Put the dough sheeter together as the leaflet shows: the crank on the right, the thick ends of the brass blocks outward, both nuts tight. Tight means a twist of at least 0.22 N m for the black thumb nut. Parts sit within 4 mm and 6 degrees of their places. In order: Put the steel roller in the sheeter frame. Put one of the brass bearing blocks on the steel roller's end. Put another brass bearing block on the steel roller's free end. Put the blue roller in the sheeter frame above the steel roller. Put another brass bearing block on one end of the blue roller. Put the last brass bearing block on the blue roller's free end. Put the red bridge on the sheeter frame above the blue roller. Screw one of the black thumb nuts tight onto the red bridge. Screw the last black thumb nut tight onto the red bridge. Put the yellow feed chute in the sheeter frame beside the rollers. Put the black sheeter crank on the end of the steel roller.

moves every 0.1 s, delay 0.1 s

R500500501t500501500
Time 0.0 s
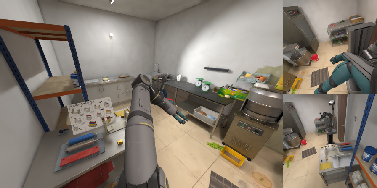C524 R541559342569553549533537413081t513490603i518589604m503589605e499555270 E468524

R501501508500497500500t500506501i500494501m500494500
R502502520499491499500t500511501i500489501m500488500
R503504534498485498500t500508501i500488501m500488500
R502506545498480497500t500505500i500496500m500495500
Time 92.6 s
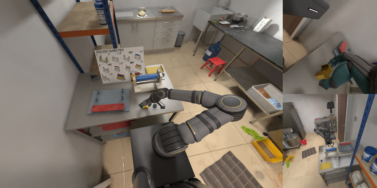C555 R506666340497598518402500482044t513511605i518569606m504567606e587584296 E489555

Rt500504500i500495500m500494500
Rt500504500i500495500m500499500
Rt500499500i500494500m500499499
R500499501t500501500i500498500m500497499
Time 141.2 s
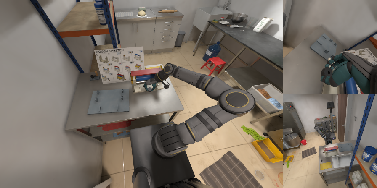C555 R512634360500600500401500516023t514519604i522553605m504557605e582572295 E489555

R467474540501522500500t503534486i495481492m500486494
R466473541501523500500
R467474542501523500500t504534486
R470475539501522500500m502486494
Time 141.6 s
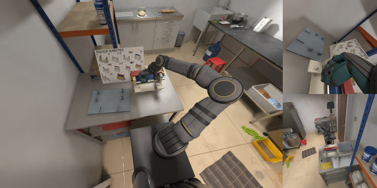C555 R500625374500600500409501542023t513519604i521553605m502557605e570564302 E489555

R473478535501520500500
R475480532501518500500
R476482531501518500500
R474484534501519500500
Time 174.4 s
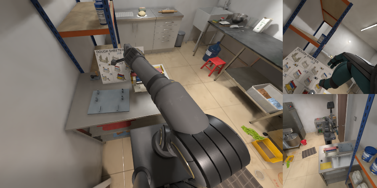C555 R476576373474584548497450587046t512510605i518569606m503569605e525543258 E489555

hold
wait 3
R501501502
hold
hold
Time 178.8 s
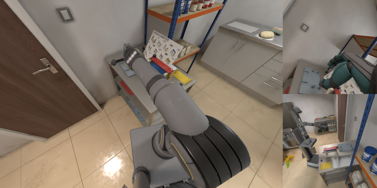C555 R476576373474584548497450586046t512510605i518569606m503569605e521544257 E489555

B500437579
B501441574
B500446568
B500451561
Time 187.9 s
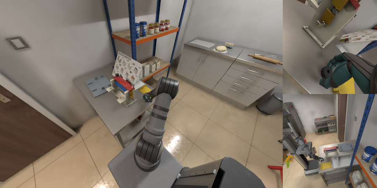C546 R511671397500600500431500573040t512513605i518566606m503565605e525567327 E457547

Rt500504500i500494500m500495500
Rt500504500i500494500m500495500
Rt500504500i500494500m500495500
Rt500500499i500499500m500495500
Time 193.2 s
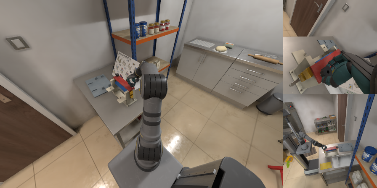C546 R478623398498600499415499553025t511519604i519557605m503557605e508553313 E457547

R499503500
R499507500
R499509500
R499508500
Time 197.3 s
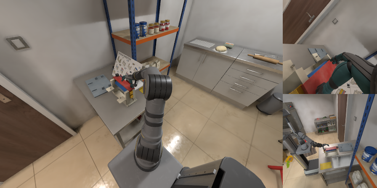C546 R468622401475596516419471551081t511482600i518589604m504590605e511552312 E457547

R493500526t502508503
R508500526t498509503
R520501521t493508503
R528502509t489504502
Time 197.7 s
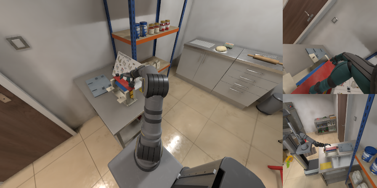C546 R465622408475596515419471551081t525492603i518589604m504590605e511555318 E457547

R529502496t489497499
R522502483t487490497
R511501475t493483495
R495500474t500482495
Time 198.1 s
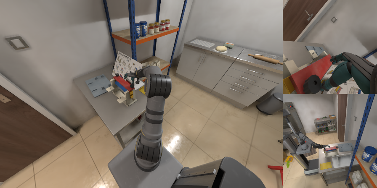C546 R473623406475596516419470551076t506500605i518589604m504590605e513555316 E457547

R482500481t505488496
R475500494t508494499
R474500507t507500501
R482500519t505505502
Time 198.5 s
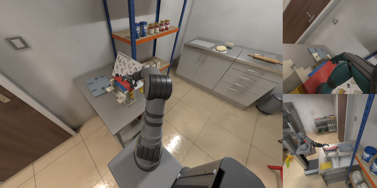C546 R468623401475596516419471551081t510482599i518589604m504590605e511552312 E457547

R492501526t504508503
R507501527t497510503
R518501524t492509503
R519501517t488506502
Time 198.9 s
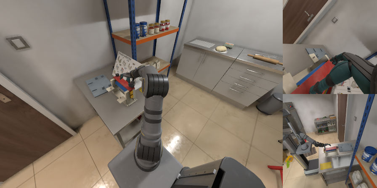C546 R465622408475596515419471551081t524492603i518589604m504590605e511555318 E457547

R514501509t489500500
Rt492497499
Rt498495499
Rt501494499
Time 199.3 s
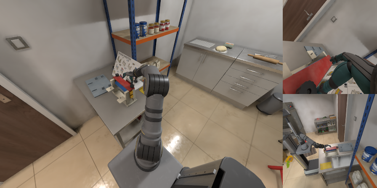C546 R469623410475596516419471551081t510495604i518589604m504590605e512557320 E457547

hold
R502500499
R509500493
R516500486
R514500478t502499500
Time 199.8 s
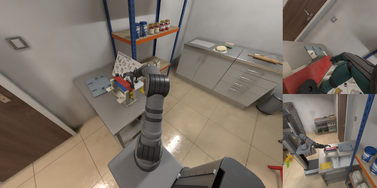C546 R471623409475596516419470551081t511492604i518589604m504590605e512557319 E457547

R505499474t504497499
R490499475t505496499
R480500482t506498500
R474500496t505500500
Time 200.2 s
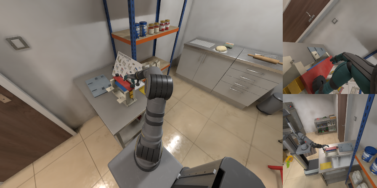C546 R472623401475596516419470551081t511487602i518589604m504590605e512553313 E457547

R475501509t503502501
R484500520t501503501
R495500525
R509500524t497504501
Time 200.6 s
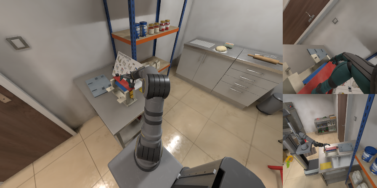C546 R464623404475596515419471551081t520487603i518589604m504590605e511554315 E457547

R520500519t493503501
R527501507
R528501494t489494498
R521501481t489488496
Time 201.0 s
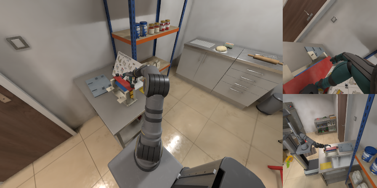C546 R470623409475596516419471551074t516503606i518589604m504590605e512557319 E457547

R509500473t495483495
R493500474t501485495
R481500482t505491497
R475500496t505497499
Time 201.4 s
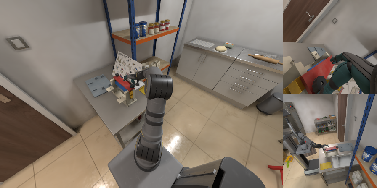C546 R472623401475596516419470551081t507486601i518589604m504590605e512553313 E457547

R476500508t504503502
R484500520t502507503
R494501526t501511504
R508501526t497512504
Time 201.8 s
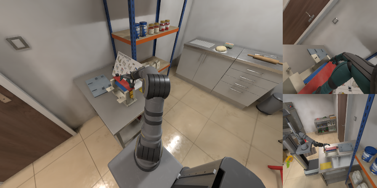C546 R464623404475596515419471551081t519485601i518589604m504590605e511553315 E457547

R521501520t493510503
R528501508t490505502
R528501494t490499499
R519500481t494494498
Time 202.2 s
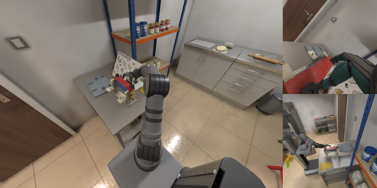C546 R470623409475596516419471551074t513503606i518589604m504590605e512557319 E457547

R507500474t498489497
R492500475t503487497
R481500482t507490498
R473500494t510495499
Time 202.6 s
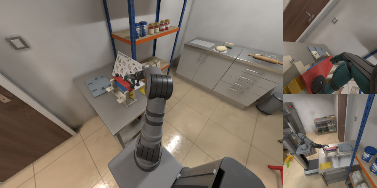C546 R472623402475596516419470551081t503491602i518589604m504590605e512553313 E457547

R472500507t511501501
R477500519t513507503
R485500528t512514505
R498501532t505520507
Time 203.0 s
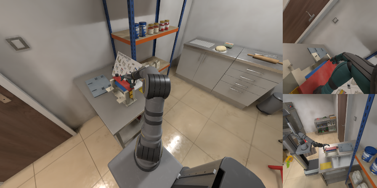C546 R465623404476596515419471551081t520480599i518589604m504590605e510553315 E457547

R519502529t499515505
R533500510t496507502
R534499494t494499500
R523499489t493493499
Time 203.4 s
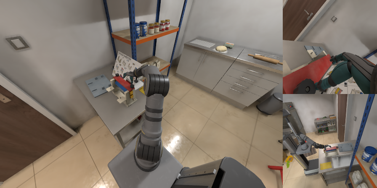C546 R471623411475596516419471551078t519499605i518589604m504590605e512558320 E457547

Rt494491498
Rt497494499
hold
R500500500
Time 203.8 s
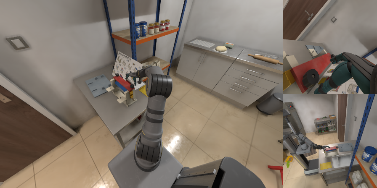C546 R476623408475596516419470551081t512490603i518589604m504590605e514556318 E457547

R500500499t500503501i500497501m500497500
R501501497498500498500t500509501i500491501m500491500
R501502494496500495500t500513501i500489501m500488500
R502503489494500491500t500512500i500488500m500488500
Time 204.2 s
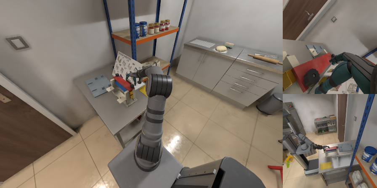C546 R476623408476596515419472551075t513496605i518582606m504584605e514556318 E457547

R503504484493500488500t500508500i500493500
R503505482492500486500t500509500i500494500
R503505482491500486500t501522498i500485499m500492499
R503504486492500488500t503534493i499477497m500487498
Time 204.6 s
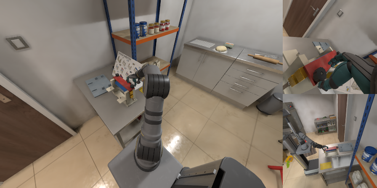C546 R477625402490599507416488553052t512508605i518572605m504574605e511554315 E457547

R502503489494500491500t504528493i499482497
Rt504488501i500510501m500503501
Rt506482502i501513501
Rt507480501i501513500
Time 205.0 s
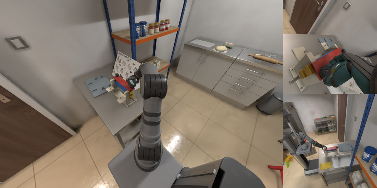C546 R479626399500600500415500553036t510517604i517565605m504567605e508553314 E457547

Rt502493500i501504500
R500500500t499501500i500499500
Rt498505500i500496500m500497500
Rt499505500i500495500m500495500
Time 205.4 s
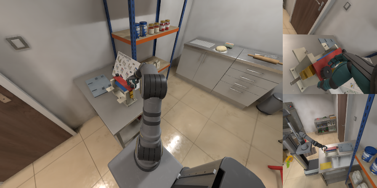C546 R479626398500600500415500553052t514506605i518572605m504570605e508553314 E457547

Rt500504500i500495500
Rt500504500i500495500m500495500
Rt500504500i500495500m500495500
Rt500504500i500495500m500495500
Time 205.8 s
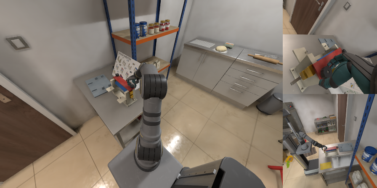C546 R479626398500600500415500553041t513511605i518566605m504564605e508553314 E457547

Rt500504500i500495500m500495500
Rt500504500i500495500m500495500
Rt500505500i500497500m499500500
Rt500505500i500500499
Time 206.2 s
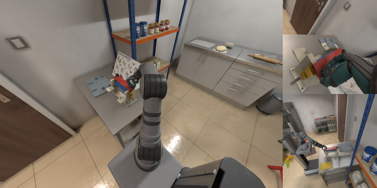C546 R479626398500600500415500553032t513516605i518561606m504560606e508553313 E457547

Rt500505500i500501500
Rt500502500i500497500m500499500
Rt501514496i499488497m501494498
Rt502526491i499479494m501489497
Rt503533486i499476492m501487496
hold
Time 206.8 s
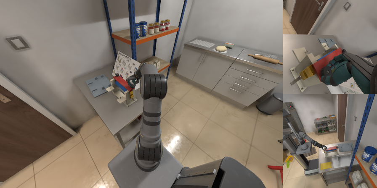C546 R479626398500600500415500553026t513521604i518559605m504559605e508553313 E457547

Rt504533486i499476492m500488496
Ri499476491
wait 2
R500500501500507500500
R500500501500514500500
R499500501500519500500
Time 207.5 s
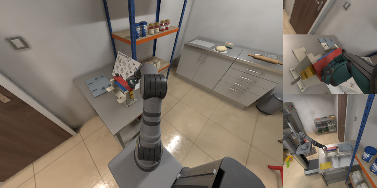C546 R479626398500600500417500556026t512521605i516559605m503558605e508553313 E457547

R500500501500520500500
R500500501500520500500
R501499502500521500500
R501499502500521500500t511534485i500478492
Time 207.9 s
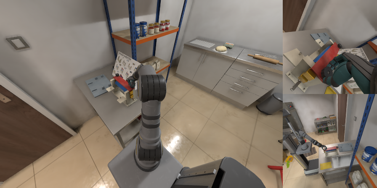C546 R478626398500600500432500574025t507520604i517558605m503559605e506551310 E457547

R502499502500520500500
R502499502500515500500t514534485m500487495
hold
hold
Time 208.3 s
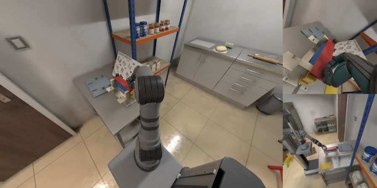C546 R478626398499600500449500586025t507520604i518557605m504560605e504549306 E457547

Rt514534485i499480493
hold
Rt511526491i498485495m500489496
Rt502509498i498495499m500496499
Rt498500500i499501500m500501500
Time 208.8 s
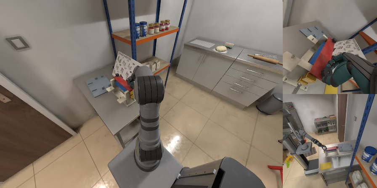C546 R478626398499600500450500586025t510520604i520557605m503560605e504549306 E457547

Rt498499500i499501500m500501500
Rt499499500i499502500m500502500
R501500501t499499500i499502500m500502500
Rt500494500i499505500m500505500
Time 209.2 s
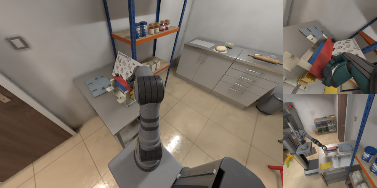C546 R478626399500600500450500587031t508517604i519560606m503562606e504549306 E457547

Rt503488499i499512499m500510499
Rt504492500m500507500
Ri499505500m500503500
R500500500500499500500t502500500
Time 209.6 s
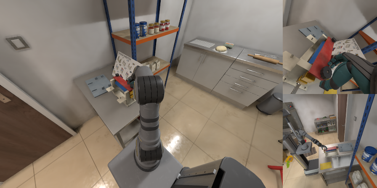C546 R479626399500600500450500587049t511508604i518571605m503570605e504549306 E457547

R500500500500493500500
R500500500500487500500t501501500i500499500
R500500501500482500500
R500500501500481500500
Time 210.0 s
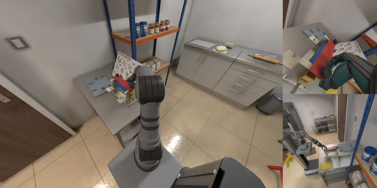C546 R479626398500600500442500582048t512509604i518570605m503570605e504549307 E457547

R499500500500486500500
R500500500
hold
hold
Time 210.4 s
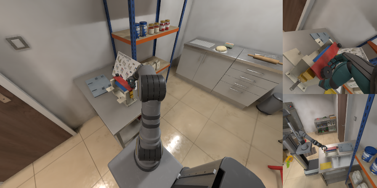C546 R479626398500600500431500572048t512509604i518570605m503570605e506551309 E457547

hold
Rt500505500i500495500m500495500
hold
Rt500505500i500495500m500495500
Rt500504500i500495500m500495500
Rt500504500i500495500m500494500
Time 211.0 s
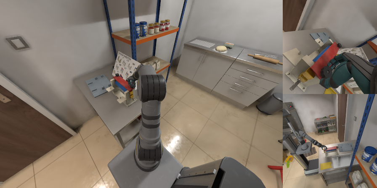C546 R479626398500600500431500572039t513513604i518565605m503565606e506551309 E457547

Rt500504500i500495500m500494500
Rt500504500i500495500m500494500
Rt500504500i500501500m500499500
Rt500505499i500496499m500497499
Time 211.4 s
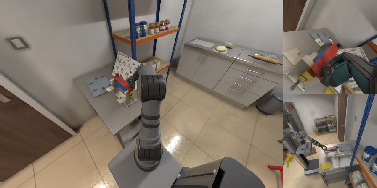C546 R479626399500600500431500572030t513517605i518560606m503559606e506551309 E457547

R500500500t502518495i499487497m500493497
Rt503530489i499479493m500488495
Rt503532487i499478492m501487495
Rt502525492i500483495m501490497
Rt501521493i500485496m501491497
hold
Rt501525491i499483494m500490496
Rt502528489i498481493m500489496
Rt502531487i498479492m500488495
R500499500500503500500
R500499500500510500500t501524492i500484495m501490497
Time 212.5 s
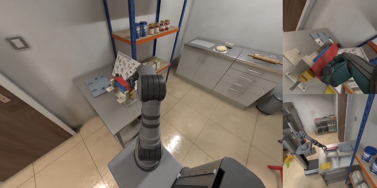C546 R478626398500600500431500572026t513520604i517558605m503558605e506551309 E457547

R500499501500516500500t501521493i500486496m501491497
R500500501500520500500t502523492i500485495
R500500501500520500500t504527490i499483494m500489496
R501500501500520500500t505530488i498481493m500487495
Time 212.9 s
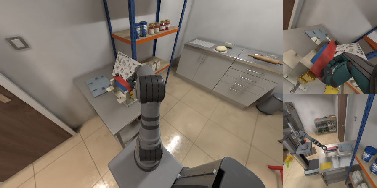C546 R478626399500600500443500582026t511520604i519558605m504559605e505550307 E457547

R501500501500520499500t507531488i498481493
R501500501500521499500t509531488
R502499501500518500500t511531488
hold
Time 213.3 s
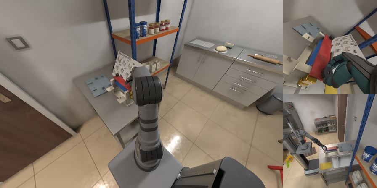C546 R478626398500600500463500593025t506520603i519556605m503559605e502549304 E457547

R503499501500505500500t514531488
hold
Rt516531487
hold
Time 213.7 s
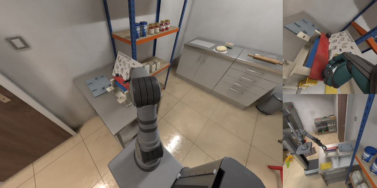C546 R478626398500600500472500596024t505521603i520556604m503559605e501548303 E457547

Rt509517496i498491497m500493498
Rt499500500i500499500m500499500
Rt499499500i500501500m500501500
R502500501t500499500i500501500m500501500
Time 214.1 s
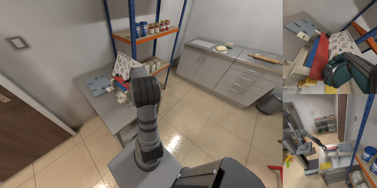C546 R478626398500600500472500596026t505520603i520557605m503560606e501548303 E457547

Rt501499500i499502500m500502500
Rt500498500i499502500m500503500
Rt504491500i499509500m500508500
Rt506490501i499513500m500508500
